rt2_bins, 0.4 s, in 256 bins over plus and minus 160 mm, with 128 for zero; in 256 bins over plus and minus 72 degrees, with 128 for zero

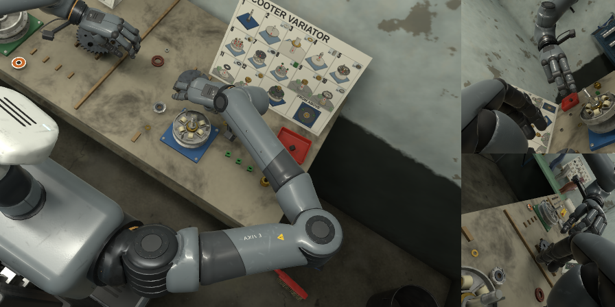R 521 -45 162, 26 23 -94, -22 96 17, 96, tips 17 -13 122, 29 105 124, 6 106 125, -13 40 66. L 519 190 186, 16 -51 -84, -25 81 -54, 31, tips 17 -23 123, 26 -70 124, 6 -71 125, -15 -71 121. Base. Camera 23 -277 1106, 41 7 -91, 52 -84 17

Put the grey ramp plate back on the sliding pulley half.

0 135 133 127 129 130 117 26 128 137 130 127 125 129 128 123 128 128 128 128 128 128 128 128 128 128 173 128 128 128 128 128 128 128 128 128 128 128 128 128 128 128
